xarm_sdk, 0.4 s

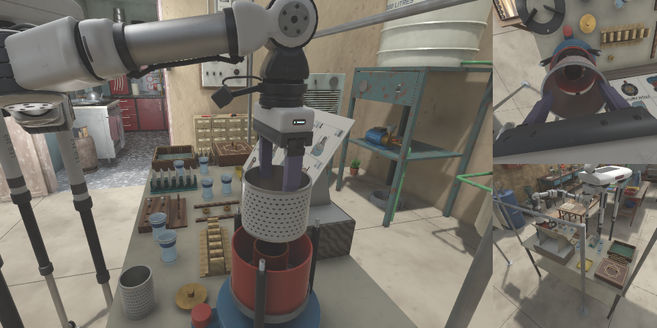R 840 -171 306, 0 0 -100, -46 89 0, 84. Base. Camera 854 -536 471, -16 92 -35, 98 18 2
arm.set_servo_cartesian([840.4, -170.6, 306.3, -179.9, 0.0, -152.5])
arm.set_gripper_position(653)
base.move(0.0, 0.0, 0.0)

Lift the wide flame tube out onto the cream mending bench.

arm.set_servo_cartesian([827.3, -119.5, 385.7, -180.0, 0.0, -146.8])
arm.set_gripper_position(691)
base.move(-0.2, 0.1, 0.0)
